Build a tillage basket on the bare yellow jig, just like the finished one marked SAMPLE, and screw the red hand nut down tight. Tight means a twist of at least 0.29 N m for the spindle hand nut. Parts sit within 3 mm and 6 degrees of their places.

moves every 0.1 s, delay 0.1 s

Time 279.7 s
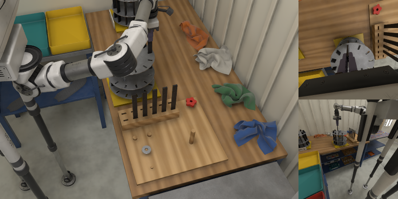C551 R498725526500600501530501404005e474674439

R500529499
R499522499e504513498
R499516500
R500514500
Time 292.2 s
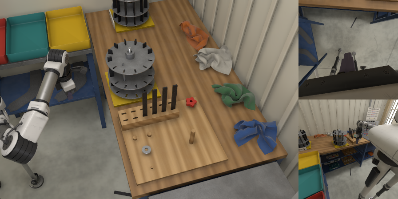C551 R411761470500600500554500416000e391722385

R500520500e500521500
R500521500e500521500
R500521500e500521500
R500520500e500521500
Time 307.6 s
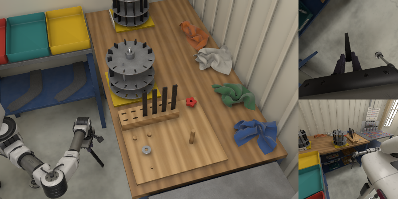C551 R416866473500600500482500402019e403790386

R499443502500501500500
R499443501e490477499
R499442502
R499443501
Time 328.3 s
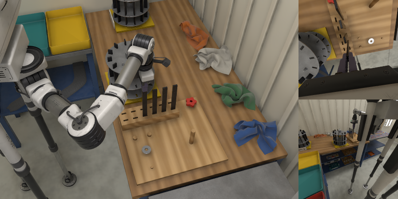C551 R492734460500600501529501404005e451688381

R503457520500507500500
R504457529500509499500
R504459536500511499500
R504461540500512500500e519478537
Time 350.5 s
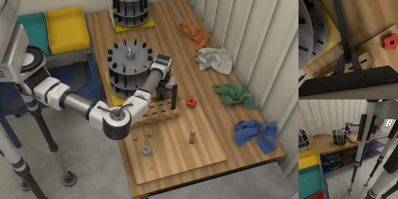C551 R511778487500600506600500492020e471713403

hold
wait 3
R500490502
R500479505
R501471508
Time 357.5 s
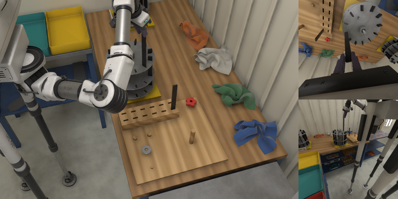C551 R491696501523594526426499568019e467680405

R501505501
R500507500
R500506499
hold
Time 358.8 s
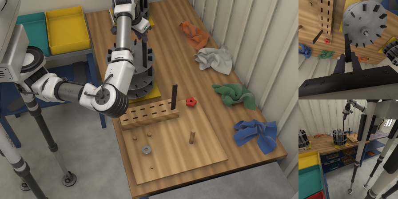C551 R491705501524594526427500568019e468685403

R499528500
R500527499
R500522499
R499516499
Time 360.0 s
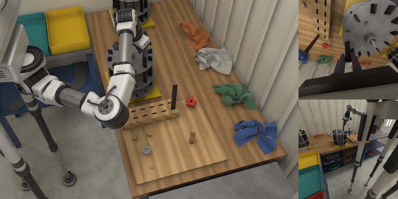C551 R491723501524594525427500568019e468694400

R500527499
R500524499
R499519500
R499513500
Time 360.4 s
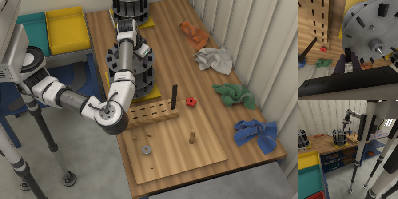C551 R491734501524594526427500568019e468700399

R499509499
R500504499
hold
hold
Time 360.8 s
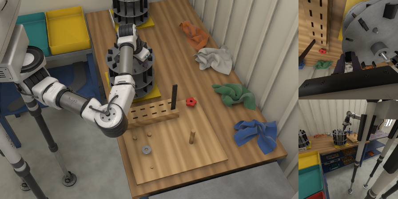C551 R491739501524594526427500568019e468702398

R499503500
R499506500
R500508499
R500506499
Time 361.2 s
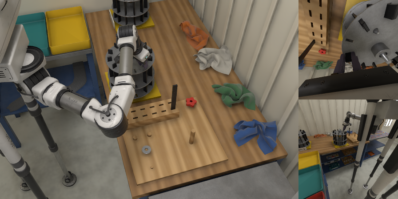C551 R491740501524594526427500568019e468702398

R499504499
hold
hold
hold
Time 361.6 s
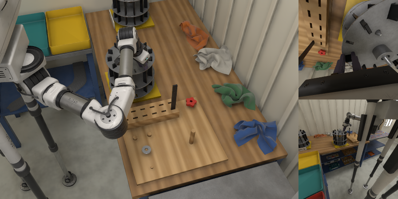C551 R491742501524594526427500568019e468703398

R500500500499500500510
hold
hold
hold
hold
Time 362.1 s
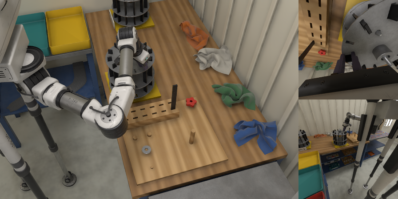C551 R491742501524594525427500568020e468703398

hold
hold
hold
R500489500
R500478499500500500495e501492503
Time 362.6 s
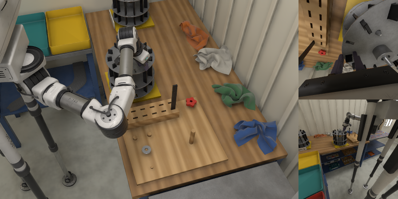C551 R491742501524594525427500568029e468703398

R504476496500501501500
R510483491499503502500
R521489481496508504500
R530493471494513506500
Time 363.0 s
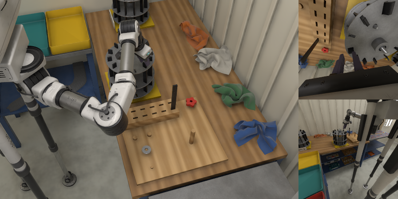C551 R494733499523595523429500570024e468700398

R537496465493517508500
R539498463493519510500
R539499463493520511500
R538501464493520512500
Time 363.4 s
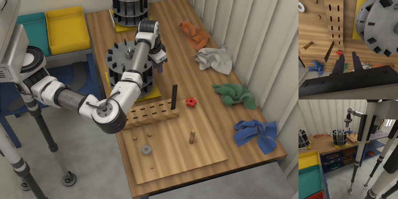C551 R508732484514599510447499585024e467695398

R536504466494517510500
R532508470496514508500e503494506
R521514480498509505500e500492502
R511519490499505503500e500496501
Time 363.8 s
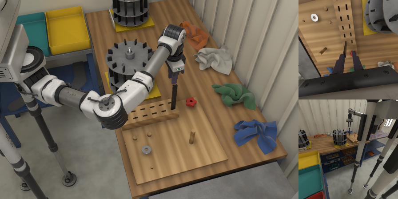C551 R522734471501600501468499595024e468693400

R504521496e500505499
R501520499
R499513500
hold
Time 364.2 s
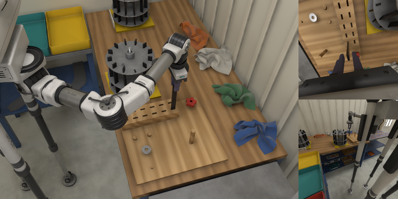C551 R524742470499600501470499596024e468693400

R500500500
hold
R500500500500500500476
hold
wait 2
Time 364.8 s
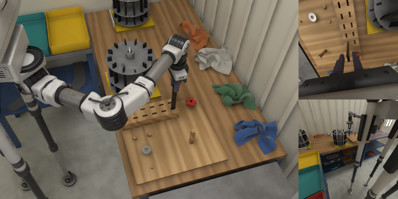C551 R524743470500600501470499596024e468694400

hold
hold
hold
hold
R500490500
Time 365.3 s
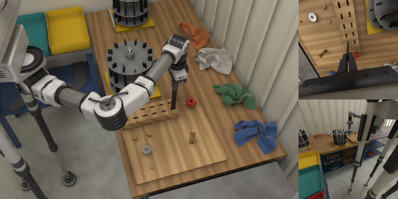C551 R524742470500600501470499596005e468694400

R500479500
R501469500
R500465500500501500500
R499460501500507500500
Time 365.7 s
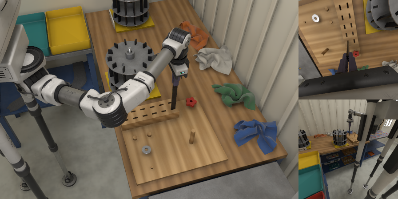C551 R524734470499600501470499596005e468691401

R497457502500514500500
R491453506500522499500
R485452510500529500500
R478456514500533500500
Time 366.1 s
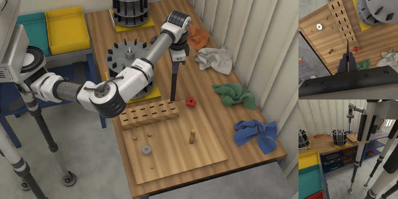C551 R521716471500600501493499600005e467681403

R475462517500534500500
R471470518500534500500
R469474520500534500500
R466479521500534500500
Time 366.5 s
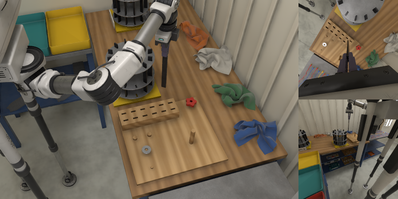C551 R511702478500600501540499592005e464670406

R465481523500534500500e493481506
R463483524500534500500e496486507
R461485525500534500500e500492509
R460490525500531500500e502496510
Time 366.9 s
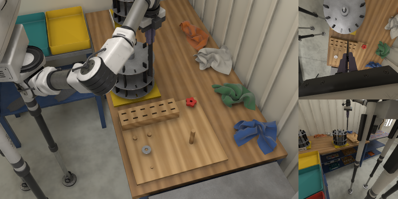C551 R496694488500600500578500563005e461662408

R462495524500527501500e507503511
R472503518500520501500e507504508
R483510511501513500500
R493509504501507500500
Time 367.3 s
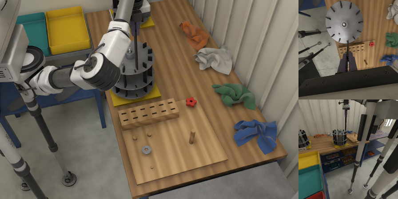C551 R483694496500600500594500533005e463661412

hold
hold
hold
R499500499
R498501498
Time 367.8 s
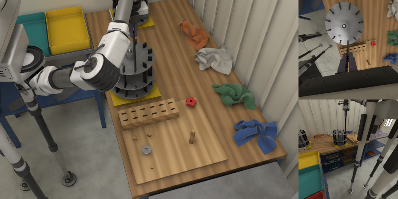C551 R482695497500600501596500529005e462662412

R499502498
R500504499
R500506499
R500510500
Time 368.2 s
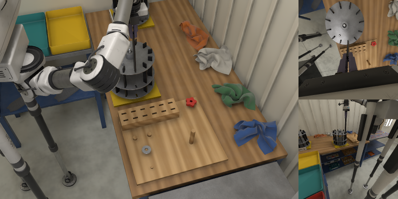C551 R481696496500600501596500530005e462662411

R500519500
R500530500
R500540500
R500543500
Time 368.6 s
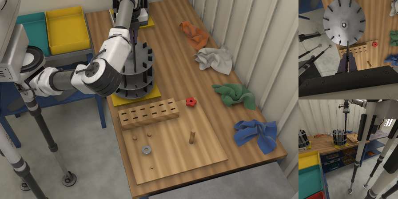C551 R481704496500600501596500530005e464665410

R499537500
R499528499
R499520499
R500517500
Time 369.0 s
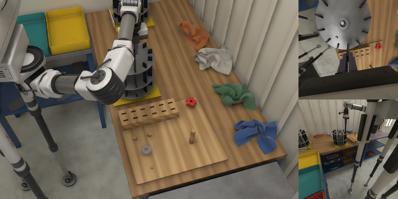C551 R481720496500600501596500529005e466672408

R500522500
R500530500
R500532500
R499529500
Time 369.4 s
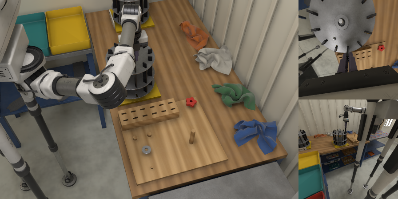C551 R481729496500600501596500529005e467676407

R499522500
R499516500
R500513499
R500513499
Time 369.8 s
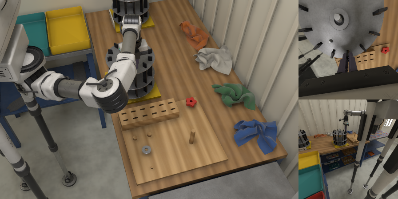C551 R481738496500600501596499529005e468680406

R500508500
R499503500
hold
R500503499499499501500
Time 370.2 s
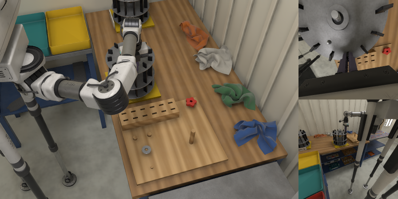C551 R481742496500600501596499529005e469682406

hold
hold
R499503499499500500519
hold
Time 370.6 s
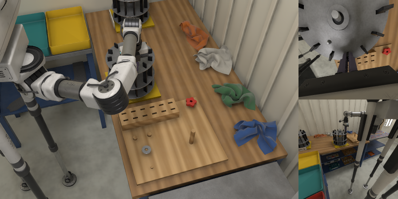C551 R481742496500600501595500530005e469682406

hold
hold
hold
hold
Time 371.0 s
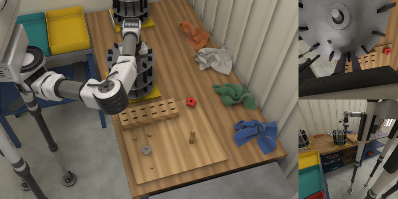C551 R481743496500600501595500530018e469682406

hold
hold
R501489501
R501479499500500500540
R502478492
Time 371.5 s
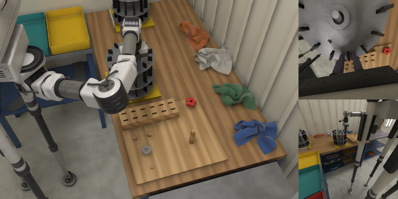C551 R481742496500600500595500530024e469681407

R503486481
R505499468
R507511457
R508520450
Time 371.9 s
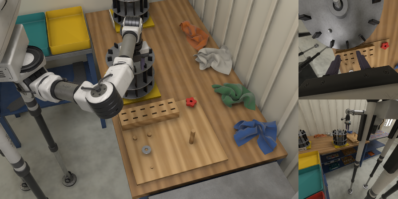C551 R482736489500600500595500530049e465679401

R508523449
R508525449
R508526450
R508527450
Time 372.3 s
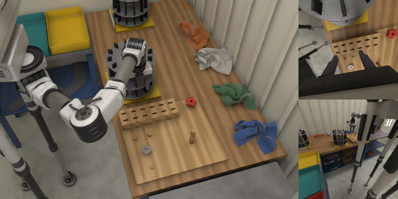C551 R486746466500600501595500530064e454686384

R508527451
R508528451
R507529451
R507530452
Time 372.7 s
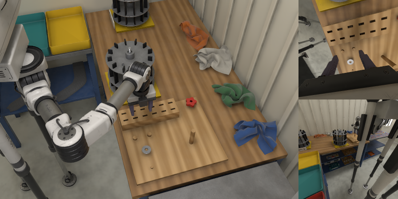C551 R489756449500600501595500530064e441693372

R507531453
R508533455
R507534459
R505531470e487518494
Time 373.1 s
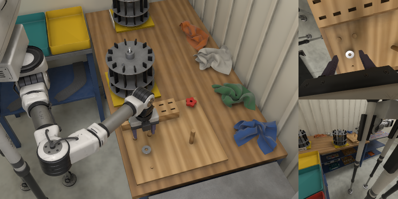C551 R492770427500600501595500530064e429700365

R502524482
R501514492
hold
hold
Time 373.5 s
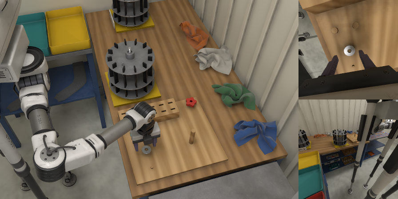C551 R493779421500600501595500530064e425705363

hold
R500499500500500501500
R500501501
R502508502
R503515504
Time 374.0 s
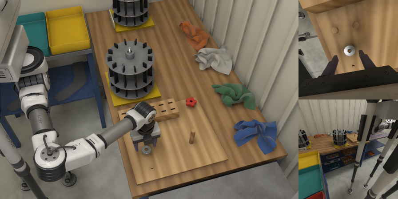C551 R493779421500600501595500530064e426705363

R503518503
R502516501
R501510500
hold
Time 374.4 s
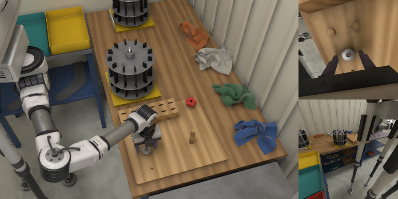C551 R494784422499600500595501530064e428709364

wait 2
R500500500500500500460
R500500500500500500460
R500500500500500500460
hold
R500500500500500500460
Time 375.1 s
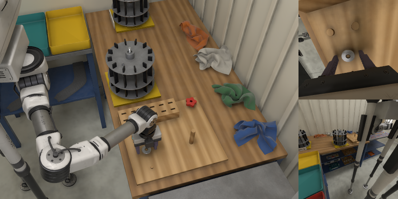C551 R494786422499600501595500530057e428709364

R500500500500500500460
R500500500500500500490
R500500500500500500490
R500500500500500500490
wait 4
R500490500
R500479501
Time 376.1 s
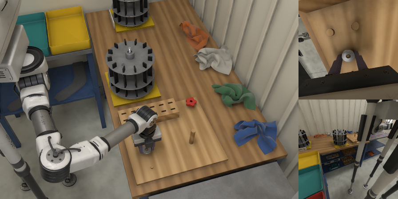C551 R494786422499600501595500530039e428709364

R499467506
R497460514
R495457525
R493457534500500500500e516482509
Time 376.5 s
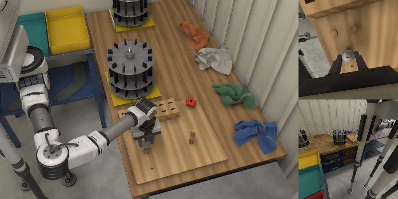C551 R494774424500600501595500530039e428703364

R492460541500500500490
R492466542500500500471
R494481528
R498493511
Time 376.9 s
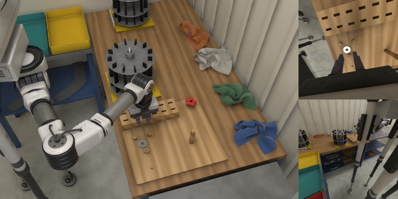C551 R491758439500600500595500530029e435695368

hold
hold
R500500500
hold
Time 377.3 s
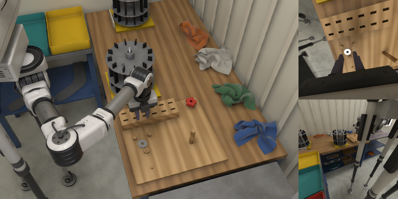C551 R490756442500600500595500530029e437694369

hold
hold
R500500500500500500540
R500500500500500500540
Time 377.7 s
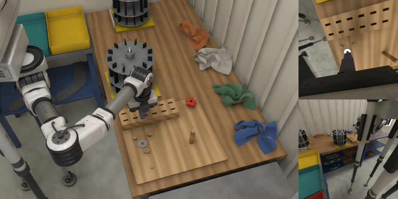C551 R490756442500600500595500530000e437694369

R500500500500500500540
R500500500500500500540
R500500500500500500540
R500500500500500500528
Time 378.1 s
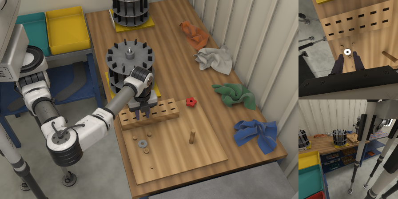C551 R490756442500600500595500530036e437694369

hold
hold
hold
hold
R500509495
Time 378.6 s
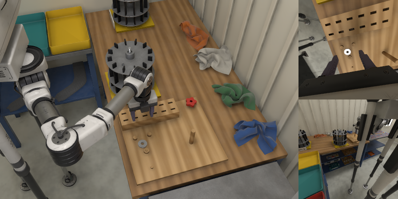C551 R490756442500600500595500530064e437694369

R500519490
R500530483
R499537479
R499542478
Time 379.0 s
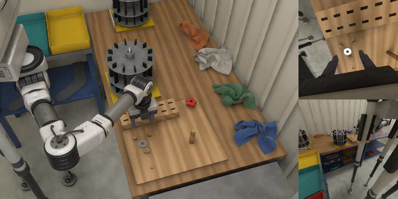C551 R490763438500600500595500530064e435697368

R499541480
R500534486
R500524492
R500512498
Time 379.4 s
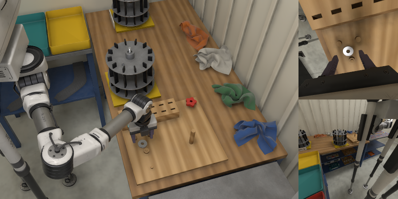C551 R490779431500600501596500530064e430705365

hold
hold
hold
R500508500
R500515500
